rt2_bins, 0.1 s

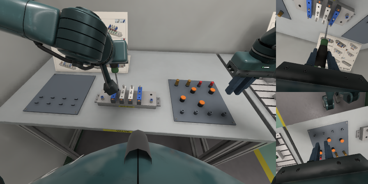R 363 -305 152, 0 0 -100, 6 100 0, 15. L 442 81 214, 76 0 -66, -2 100 -3, 32. Base. Head 0 48. Camera 108 0 427, 67 0 -74, 0 -100 0

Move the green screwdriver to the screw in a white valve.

0 128 128 128 128 128 128 220 128 125 128 128 129 148 213 128 128 128 128 128
